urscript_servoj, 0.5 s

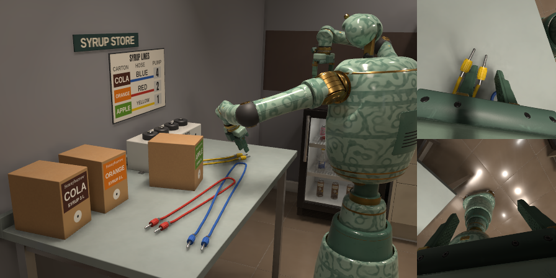R joints 128 44 -98 105 -106 121 -160, 431 -200 1202, 0 0 -100, 0 -100 0, 110. L joints 55 66 -62 97 126 -85 -46, 437 309 917, -3 -48 -88, -100 4 1, 33. Torso joints 355. Base. Camera -873 1468 1460, 77 -57 -28, -59 -81 1
servoj([2.2254, 0.7625, -1.7090, 1.8272, -1.8503, 2.1104, -2.7973]) # right
rq_move(0) # right
servoj([0.9648, 1.1604, -1.0791, 1.7005, 2.1909, -1.4812, -0.7989]) # left
rq_move(178) # left
set_torso([0.355])
set_base([0.000, 0.000, 0.0000])

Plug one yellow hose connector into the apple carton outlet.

servoj([0.9536, 1.1532, -1.0812, 1.6944, 2.1713, -1.4663, -0.8090]) # left
rq_move(185) # left
set_base([0.000, 0.000, -0.0001])
